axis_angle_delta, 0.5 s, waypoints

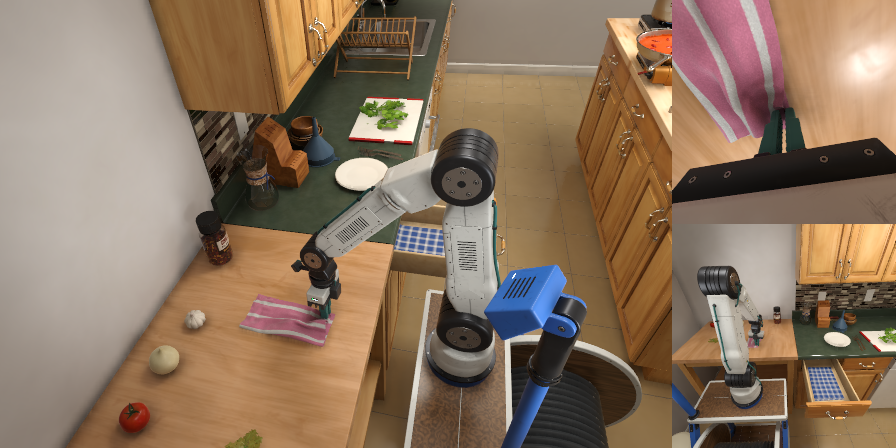R 603 -36 933, 1 9 -100, -10 -99 -9, 7. Camera 305 666 1924, 24 -71 -66, -96 -26 -8

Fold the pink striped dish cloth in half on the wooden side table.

position: 0.1 0.2 -0.6; rotation: 0.88 -0.02 -0.48 0.2; gripper: 1.7
